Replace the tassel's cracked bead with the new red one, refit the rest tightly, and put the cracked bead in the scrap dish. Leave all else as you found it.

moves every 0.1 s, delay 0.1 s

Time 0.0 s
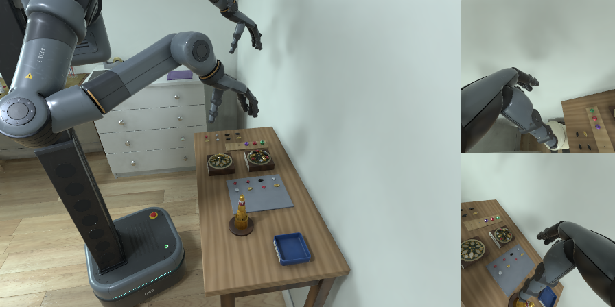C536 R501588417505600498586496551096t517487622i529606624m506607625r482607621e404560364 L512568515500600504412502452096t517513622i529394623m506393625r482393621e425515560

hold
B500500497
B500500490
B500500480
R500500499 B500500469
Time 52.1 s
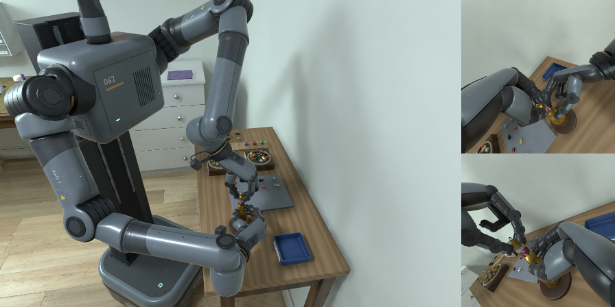C536 R509651385477529593597497525015t517529623i525561624m506561624r486543557e415623357 L505636388502600503400502502007t517466623i525442624m506444624r487460566e501525449

L500500499500450500500r500500497
L500499499501450500500t502483494r500500497
L501499500501451500500m500509496r500500497
L501499500500451500500r500500497
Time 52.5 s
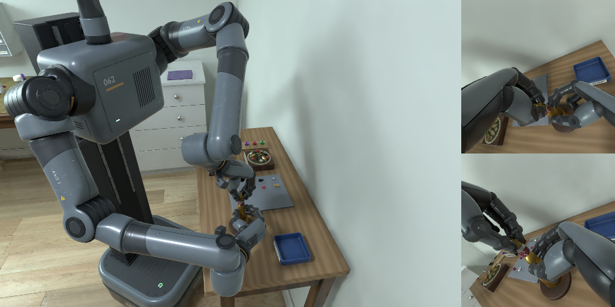C536 R509651385477529593597497525015t517529623i525561624m506561624r486543557e415623357 L504636386499600504426502433005t517464623i525442624m506444624r487460562e499536439

L501499500499450500500
L501499500500451500500t501483494r500499497
L501500500500452500500
L501500500500451500500
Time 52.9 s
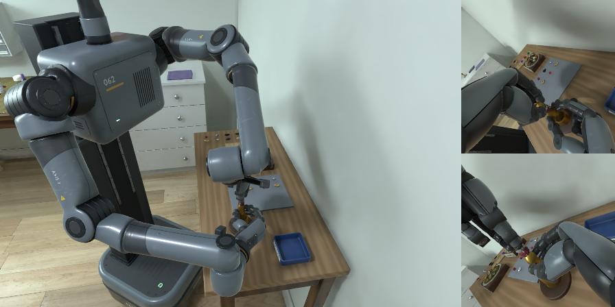C536 R509651385477529593597497525015t517529623i525561624m506561624r486543557e415623357 L505636383497600502492502400005t517464623i525442624m506444624r487459558e499548437

L500499501500451500500i499508497r500499498
L500500501499451500500
L501500501499451500500e514510518
L501499501500451500500
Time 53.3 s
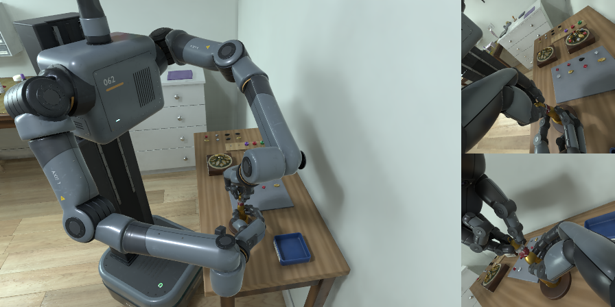C536 R509651385477529593597497525015t517529623i525561624m506561624r486543557e415623357 L507636382496600499563502422005t517464623i525442624m506444624r487458557e504556441

L500500501500451500500
L500500501499451500500
L500499501499451500500
L499500501499451500500
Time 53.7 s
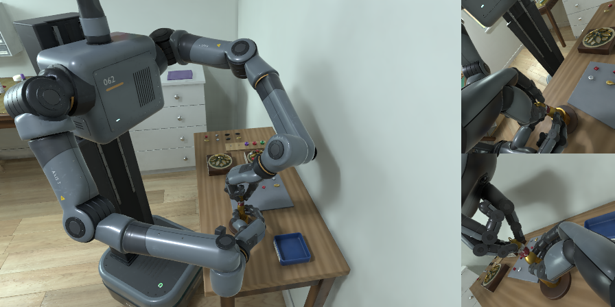C536 R509651385477529593597497525015t517529623i525561624m506561624r486543557e415623357 L510636382498600497599501486004t517464623i525442624m506444624r487458557e513557456

L499500501499451500500
L499499501499451500500e511488547
L499500501499451500500
L499500501499455500500
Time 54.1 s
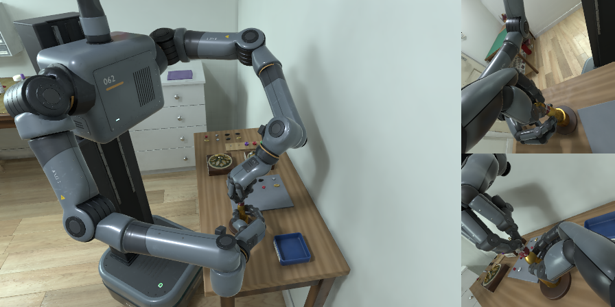C536 R509651385477529593597497525015t517529623i525561624m506561624r486543557e415622357 L512636385501600497582501558004t517464623i525442624m506444624r487458557e518552476

Rt501530489 L499499501499471500500
L499499500
Lt500487496i500507498m500507497r500499500
Lt499490497i500505499m500505498
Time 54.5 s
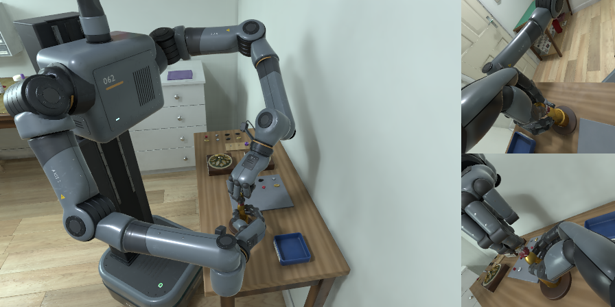C536 R509651385477529593597497525016t516529623i525561624m506561624r486543557e415622357 L511636386501600497564502576005t517464623i525442624m506444624r487458556e518549481

Lt500492498i500504499m500504499
Lt500497499i500502499m500502499
Lt501500500i500500499m500500499r500501500
Lt500501500i500499500m500499500
Lt500501500i500498500m500498500
